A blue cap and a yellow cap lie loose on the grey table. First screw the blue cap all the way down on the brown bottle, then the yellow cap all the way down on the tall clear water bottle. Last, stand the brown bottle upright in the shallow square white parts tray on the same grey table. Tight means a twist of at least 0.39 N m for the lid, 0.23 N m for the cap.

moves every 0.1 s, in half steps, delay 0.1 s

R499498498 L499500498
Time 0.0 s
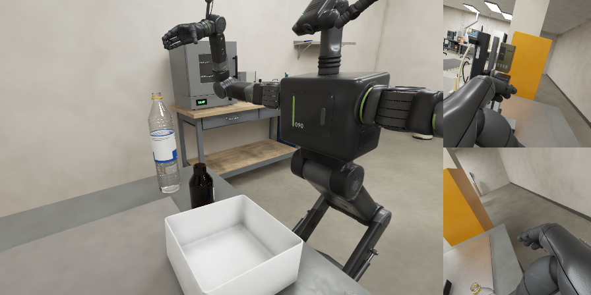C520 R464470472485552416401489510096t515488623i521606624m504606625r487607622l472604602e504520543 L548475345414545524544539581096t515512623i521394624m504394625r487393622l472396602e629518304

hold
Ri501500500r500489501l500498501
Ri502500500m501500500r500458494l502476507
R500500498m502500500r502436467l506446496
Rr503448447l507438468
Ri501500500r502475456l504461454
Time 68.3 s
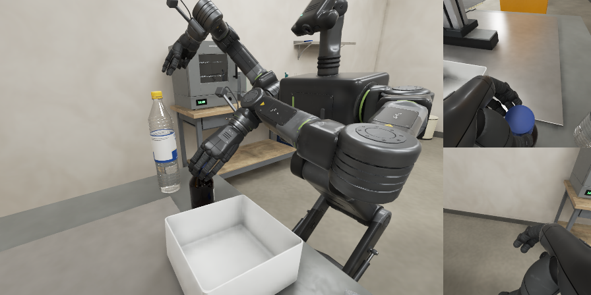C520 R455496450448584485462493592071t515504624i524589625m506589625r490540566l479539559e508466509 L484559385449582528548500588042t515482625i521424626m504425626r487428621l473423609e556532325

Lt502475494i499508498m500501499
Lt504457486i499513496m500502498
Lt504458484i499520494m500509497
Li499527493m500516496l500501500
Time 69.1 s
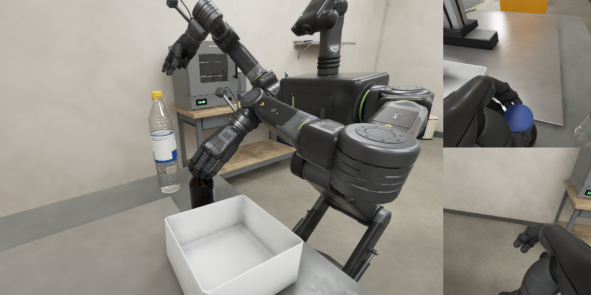C520 R455496450448584485462493592071t515504624i524589625m506589625r490540566l479539559e508466509 L484559385449582528548500588038t515477624i522424625m503423625r487430622l473429609e556532325

L502494499t503469489i499523495m501514497
L502466499t502474492i499520496m501512497
L503434497
L507408487501498502500t503469489i499522494m501513496
L515402473500494500500t504465487i499524494m501514496e508446492
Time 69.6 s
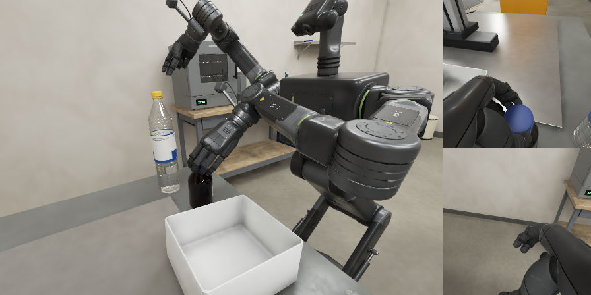C520 R455496450448584485462493592071t515504624i524589625m506589625r490540566l479539559e508466509 L484551385449582528548500588039t515478624i522424626m504424625r487431622l473429609e555527325

L521398454500488500500t505461484i498526492m501515495e525422479
L527398436500484500500i498526493m501515496e541410473
L530408423500482500500e559410466
L535420412500482500500e568430462
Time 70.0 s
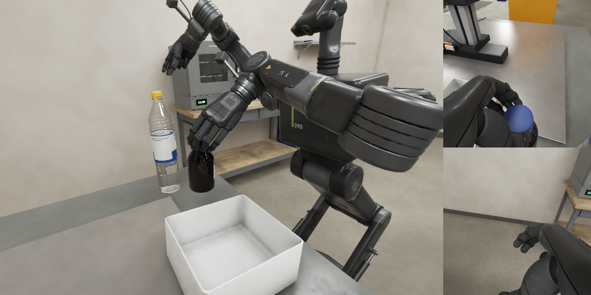C520 R455496450448584485462493592071t515504624i524589625m506589625r490540566l479539559e508466509 L487535378448582524542500591038t515477624i521424625m504424625r487431622l473429609e559516322

L538440400500482500500e573464457
L539460392500482500500e574492456
L541474386500482500500e578502454
L541490386500484500500e584514456
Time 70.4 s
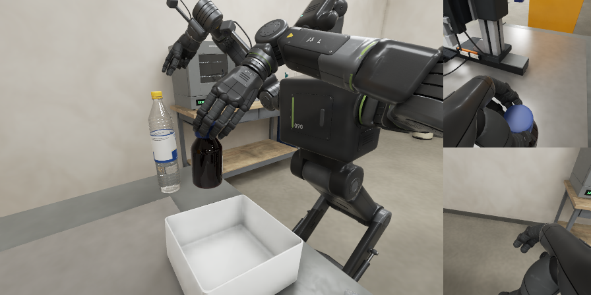C520 R455496450448584485462494592071t515504624i524589625m506589625r490540566l479539559e508466509 L493523359445582518531500595038t515477624i522424626m504423625r487431622l473429609e573507314

L538506396500484500500e576522462
L532518413498484501500e560526473
L524532442498486500500e539524482
L514536468500488500500e523520489
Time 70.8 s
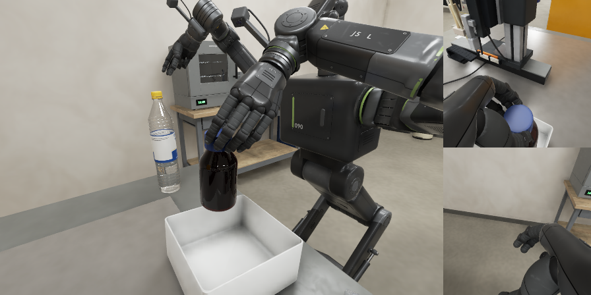C520 R455496450448584485462493592071t515504624i524589625m506589625r490540566l479539559e508466509 L501524337443581511519500598038t515477624i522424626m504423625r487431622l473429609e589512306

L507526489
L502508499
hold
hold
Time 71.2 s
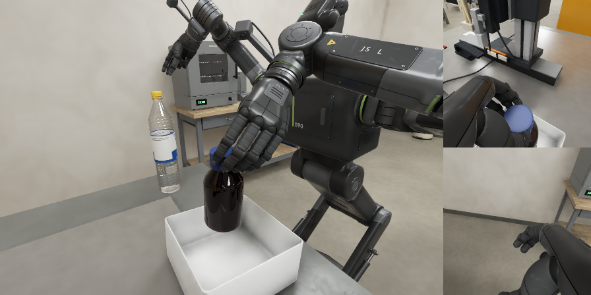C520 R455496450448584485462493592071t515504624i524589625m506589625r490540566l479539559e508465509 L502529334443581510515499599038t515477624i522424626m504423625r487431622l473429609e590514306

hold
hold
hold
L501496502
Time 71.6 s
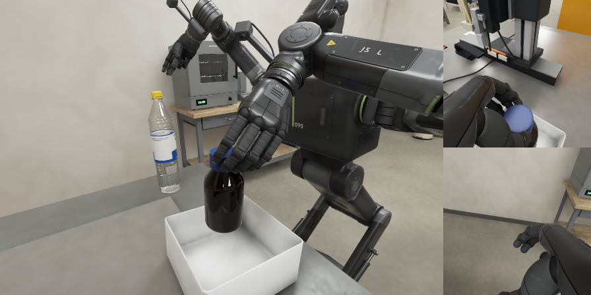C520 R455496450448584485462493592071t515504624i524589625m506589625r490540566l479539559e508466509 L502529334443582509515499599038t515477624i522424626m504423625r487431622l473429609e590514306

L501496504
hold
hold
L504496501
hold
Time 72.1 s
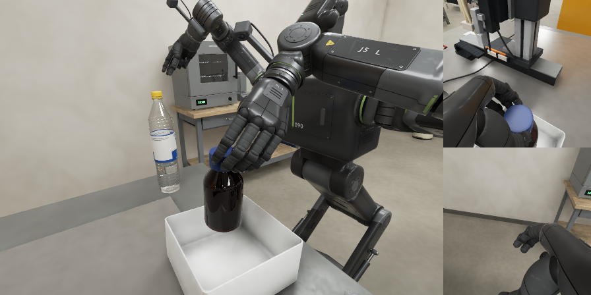C520 R455496450448584485462493592071t515504624i524589625m506589625r490540566l479539559e508466509 L502529334443582509515499599038t515477624i522424626m504423625r487431622l473429609e590514306

L504508501
L502528500
L502552500
L502568500498500501500
L504572501
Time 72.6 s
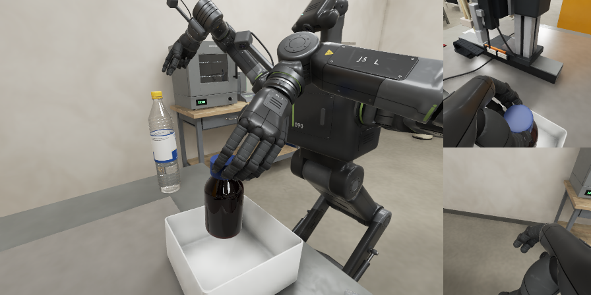C520 R455496450448584485462493592071t515504624i524589625m506589625r490540566l479539559e508466509 L502536334443582509515500599038t515477624i522424626m504423625r487431622l473429609e591518305

L504568501e510532494
L504554501e507520497
L501542502
L501526502
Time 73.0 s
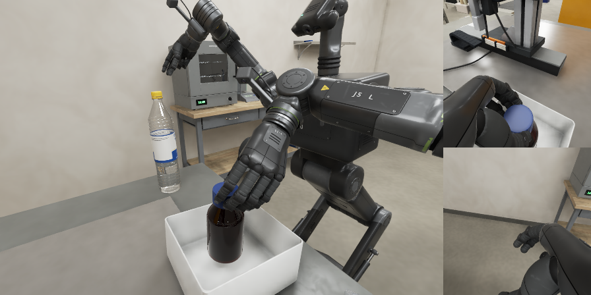C520 R455496450448584485462493592071t515504624i524589625m506589625r490540566l479539559e508466509 L502549334442581509515501599038t515477624i522424626m504423625r487431622l473429609e592523304

hold
hold
hold
hold
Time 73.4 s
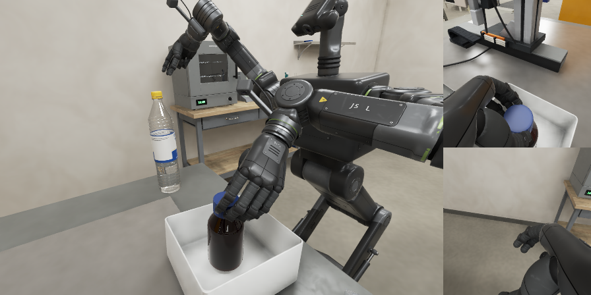C520 R455496450448584485462493592071t515504624i524589625m506589625r490540566l479539559e508466509 L502552334442581509516500599038t515477624i522424626m504423625r487431622l473429609e592524304

Lt505462485i498527492m501516495
L502502500
L502506500
L502510500
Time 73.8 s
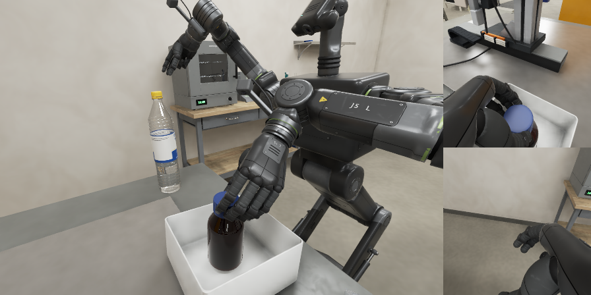C520 R455496450448584485462493592071t515504624i524589625m506589625r490540566l479539559e508466509 L502552334442581509515501599038t515477624i520424626m504424625r487431622l473429609e592525304

L502510500
L502510500
L504508501
L504508501
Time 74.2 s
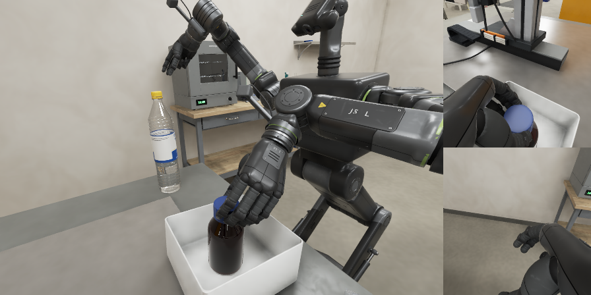C520 R455496450448584485462493592071t515504624i524589625m506589625r490540566l479539559e508466509 L502555334442581509515500599038t516477624i520424625m504424625r487431622l473429609e592526304

L502510500
L502496500
hold
hold
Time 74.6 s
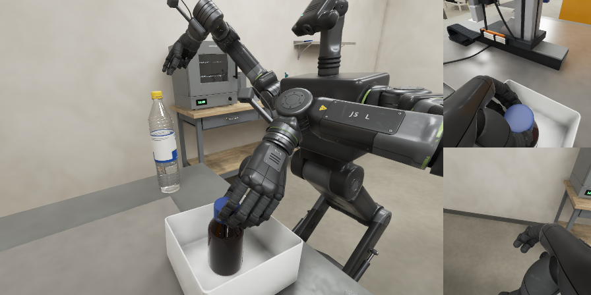C520 R455496450448584485462493592071t515504624i524589625m506589625r490540566l479539559e508466509 L502555334442581508515501599038t517478624i520424625m504425625r487431622l473429609e592526304

Lt501462485
hold
hold
hold
